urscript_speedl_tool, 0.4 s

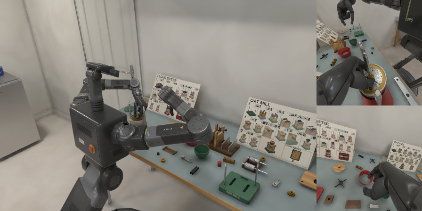R 60 729 1314, -17 94 29, 86 0 50, 18, tips 15 24 124, 15 70 126, 6 43 74, -10 40 66, -21 39 59. L -192 841 1504, -31 89 -35, -74 1 67, 5, tips 17 -36 125, 15 -68 125, 6 -44 67, -10 -41 60, -21 -40 54. Base. Camera 991, -3 46 89, 100 6 0

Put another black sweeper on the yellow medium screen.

speedl(in_tool([0.000, 0.000, 0.000, 0.00, 0.00, 0.00]), a=5) # right
rq_move(207) # right
set_thumb([0.000, 0.000, 0.000]) # right
set_index([0.000, 0.000, 0.000]) # right
set_middle([0.000, 0.000, 0.000]) # right
set_ring([0.000, 0.000, 0.000]) # right
set_little([0.000, 0.000, 0.000]) # right
speedl(in_tool([0.000, 0.000, 0.000, 0.00, 0.00, 0.00]), a=5) # left
rq_move(195) # left
set_thumb([-0.002, 0.035, 0.000]) # left
set_index([0.000, -0.020, 0.000]) # left
set_middle([0.000, 0.000, 0.010]) # left
set_ring([0.000, 0.001, 0.007]) # left
set_little([-0.001, 0.001, 0.007]) # left
set_base([0.000, 0.000, 0.000])
